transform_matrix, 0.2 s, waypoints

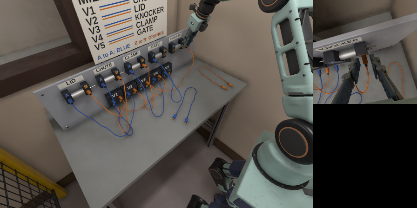R 623 -394 995, 40 -7 -91, -17 -99 0, 30. Camera 179 384 1420, 46 -51 -72, -77 -64 -4
matrix: 0.900 -0.167 0.403 0.623 -0.154 -0.986 -0.067 -0.394 0.408 -0.002 -0.913 0.995; gripper: 0.030

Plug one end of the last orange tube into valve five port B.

matrix: 0.900 -0.166 0.404 0.621 -0.152 -0.986 -0.066 -0.394 0.409 -0.002 -0.913 0.995
